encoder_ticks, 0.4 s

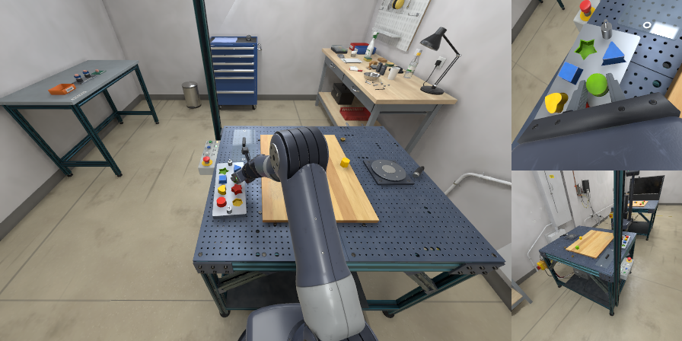R joints -15 54 75 62 22 99, 671 241 51, 49 47 -73, 69 -73 -1, 37. Torso joints 480. Base. Head 0 43. Camera 25 154 691, 73 0 -68, 0 -100 0
1878,2666,2905,2752,2299,3172,37,480,0,0,2048,2049,2537

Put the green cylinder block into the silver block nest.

1877,2675,2905,2772,2294,3150,0,480,0,0,2048,2048,2537
